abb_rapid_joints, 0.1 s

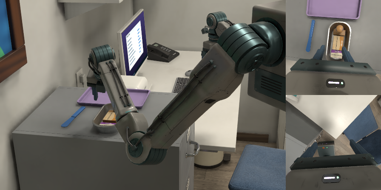R joints 48 0 68 0 -115 0, 725 -240 84, 0 0 -100, 0 -100 0, 110. L joints 27 27 102 39 -103 -34, 635 360 115, 38 -20 -90, -67 -73 -13, 57. Torso joints 919. Camera -790 1085 793, 78 -49 -39, -54 -84 -3
T_ROB_R: MoveAbsJ [47.7,0.0,67.9,-0.1,-115.5,0.0], vmax, fine, tool0;
T_ROB_R: g_MoveTo 110.0;
T_ROB_L: MoveAbsJ [27.0,26.8,101.6,39.2,-102.8,-33.9], vmax, fine, tool0;
T_ROB_L: g_MoveTo 57.2;
Set_torso [918.9];

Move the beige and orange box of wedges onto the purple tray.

T_ROB_R: MoveAbsJ [47.6,-0.1,68.2,-0.2,-115.7,0.0], vmax, fine, tool0;
T_ROB_L: MoveAbsJ [29.1,23.2,99.0,36.1,-105.1,-36.5], vmax, fine, tool0;
